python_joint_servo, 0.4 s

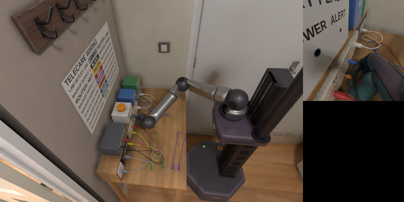R joints 33 102 78 86 36 -96 -21, 661 -23 824, 51 0 -86, -1 -100 0, 0, tips 17 34 107, 19 53 109, 7 46 62, -10 43 56, -22 42 51. Torso joints 732. Base. Camera 394 685 1845, 14 -67 -73, -99 -13 -6
arm.servo_j([0.578, 1.775, 1.353, 1.492, 0.635, -1.674, -0.364])
arm.gripper.move(0.000)
arm.move_thumb(0.017, 0.034, 0.107)
arm.move_index(0.019, 0.053, 0.109)
arm.move_middle(0.007, 0.046, 0.062)
arm.move_ring(-0.010, 0.043, 0.056)
arm.move_little(-0.022, 0.042, 0.051)
torso.move(0.732)
base.move(0.000, 0.000, 0.000)

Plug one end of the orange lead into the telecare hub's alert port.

arm.servo_j([0.577, 1.774, 1.367, 1.490, 0.634, -1.680, -0.376])
arm.move_thumb(0.019, 0.045, 0.101)
arm.move_index(0.022, 0.041, 0.100)
arm.move_ring(-0.011, 0.043, 0.056)
arm.move_little(-0.021, 0.041, 0.051)
torso.move(0.731)
